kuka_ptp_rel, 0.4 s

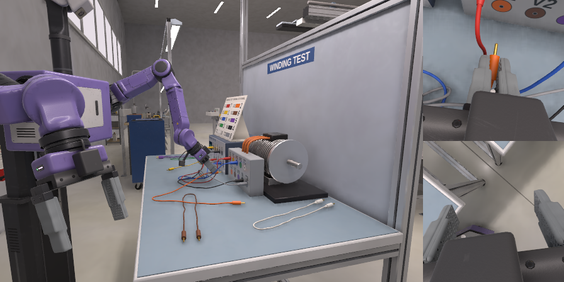R joints 152 99 29 114 -81 -93 65, 472 -475 166, 33 -10 -94, -30 -95 0, 94. L joints 124 14 14 111 -122 -45 153, 563 264 60, 60 25 -76, 38 -92 0, 11. Torso joints 768. Base. Camera 708 -796 351, -14 98 -14, 99 14 -1

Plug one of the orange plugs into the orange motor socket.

R: PTP_REL {A1 0.03, A2 -0.40, A3 -0.28, A4 -0.24, A5 0.06, A6 0.41, A7 -0.09}
L: PTP_REL {A1 -1.39, A2 -0.45, A3 -0.74, A4 -4.70, A5 1.72, A6 3.54, A7 -4.30}
L: GRIP(0.2)
